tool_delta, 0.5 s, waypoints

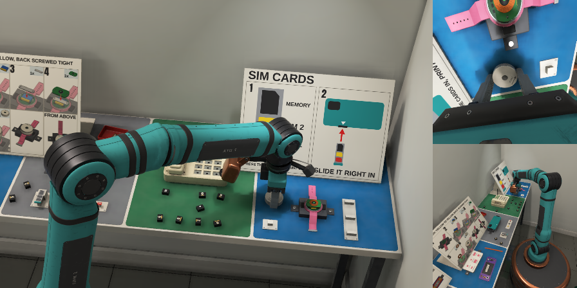R 189 1295 1148, 0 100 0, -10 0 -99, 50. Camera 1312, 1 69 72, 100 -2 0

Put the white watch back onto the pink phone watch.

R500500493500500500493
